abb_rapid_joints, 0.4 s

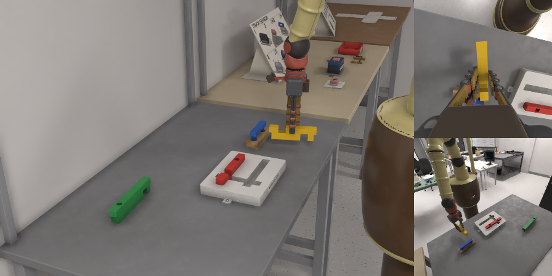R joints 34 33 35 90 1 22 131, 486 -300 89, 1 0 -100, -25 97 0, 23. Torso joints 419. Base. Camera 36 1302 811, 39 -82 -42, -91 -42 -3
MoveAbsJ [33.6,32.5,35.1,89.9,1.0,21.9,130.8], vmax, fine, tool0;
g_MoveTo 23.3;
Set_torso [419.1];
Set_base [0.0,0.0,0.0];

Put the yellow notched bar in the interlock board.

MoveAbsJ [32.0,29.3,34.4,91.9,0.4,24.2,123.1], vmax, fine, tool0;
g_MoveTo 0.1;
